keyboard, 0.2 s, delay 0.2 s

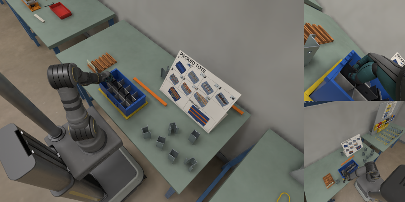R -269 943 735, 12 98 18, 68 -21 70, 0, tips 12 33 103, 17 44 105, 4 43 105. Base. Camera 1031, 0 85 52, 100 0 0

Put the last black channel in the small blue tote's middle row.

> f3
